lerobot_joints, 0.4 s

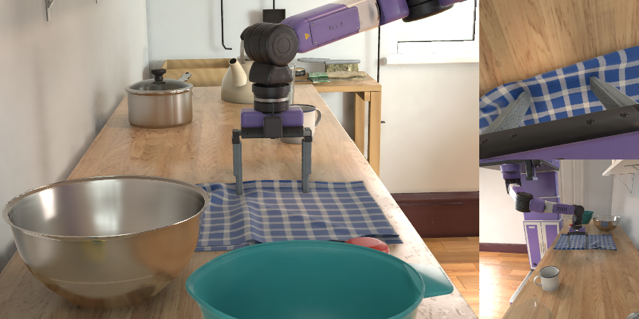R joints -31 76 -102 88 -104 78 122, 465 521 14, 0 0 -100, 0 -100 0, 110. Torso joints 544. Camera -946 603 424, 97 -2 -25, -2 -100 -2
{"j1.pos": -30.8, "j2.pos": 76.2, "j3.pos": -101.8, "j4.pos": 88.2, "j5.pos": -103.5, "j6.pos": 77.9, "j7.pos": 121.5, "grip.pos": 100, "t1.pos": 543.6}

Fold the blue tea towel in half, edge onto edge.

{"j1.pos": -25.0, "j2.pos": 76.9, "j3.pos": -102.6, "j4.pos": 86.6, "j5.pos": -102.6, "j6.pos": 77.1, "j7.pos": 114.3, "grip.pos": 100, "t1.pos": 543.3}
